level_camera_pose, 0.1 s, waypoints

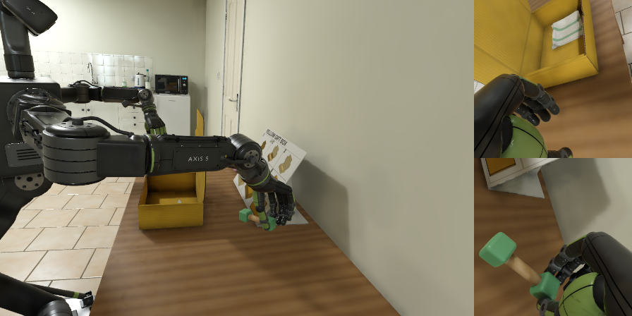R 102 355 634, 16 98 -12, 60 0 80, 23, tips 15 28 124, 22 66 125, 4 66 125, -12 61 122, -28 62 110. L -371 341 1282, 0 100 0, -59 0 81, 42, tips 15 -18 124, 21 -76 126, 4 -75 126, -12 -76 122, -28 -78 109. Base. Camera 511, 2 29 96, 100 -5 0
R525589408516598488560500580023t500500500i500500500m500500500r500500500l500500500 L407585570500600500441500581042t500500500i500500500m500500500r500500500l500500500 B500500500

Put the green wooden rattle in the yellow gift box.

R525589409516598488560500580009t502517495i499491498m500495498 L407585570500600500441500580042l500501500 B510551467
